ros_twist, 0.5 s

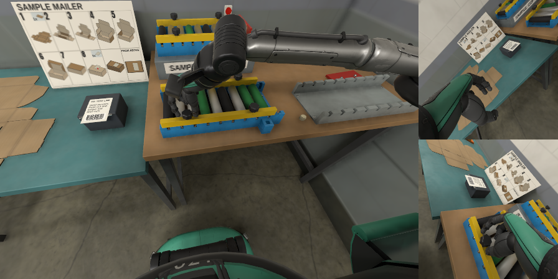R 460 -12 944, 0 0 -100, 76 64 0, 12, tips -1 27 125, 31 64 126, 7 45 70, -10 42 62, -22 41 56. L 274 559 1063, 1 0 -100, -98 19 -1, 46, tips 15 -16 124, 24 -78 126, 7 -77 125, -10 -40 66, -22 -39 59. Base. Head -10 45. Camera 152 -14 1243, 57 -12 -81, -17 -98 3

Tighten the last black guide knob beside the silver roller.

right_twist: {linear: {x: 0.000, y: 0.000, z: 0.000}, angular: {x: 0.00, y: 0.00, z: 0.00}}
right_gripper: {position: 0.000}
right_thumb: {thumb_x: 0.022, thumb_y: 0.015, thumb_z: 0.000}
right_index: {index_x: -0.016, index_y: -0.017, index_z: -0.005}
right_middle: {middle_x: 0.000, middle_y: 0.000, middle_z: 0.000}
right_ring: {ring_x: 0.000, ring_y: 0.000, ring_z: 0.000}
right_little: {little_x: 0.000, little_y: 0.000, little_z: 0.000}
left_twist: {linear: {x: 0.000, y: 0.000, z: 0.000}, angular: {x: 0.00, y: 0.00, z: 0.00}}
left_gripper: {position: 0.046}
left_thumb: {thumb_x: 0.000, thumb_y: 0.000, thumb_z: 0.000}
left_index: {index_x: 0.000, index_y: 0.000, index_z: 0.000}
left_middle: {middle_x: 0.000, middle_y: 0.000, middle_z: 0.000}
left_ring: {ring_x: 0.000, ring_y: 0.000, ring_z: 0.000}
left_little: {little_x: 0.000, little_y: 0.000, little_z: 0.000}
cmd_vel: {linear: {x: 0.000, y: 0.000}, angular: {z: 0.000}}
head: {pan: 0.00, tilt: 0.00}
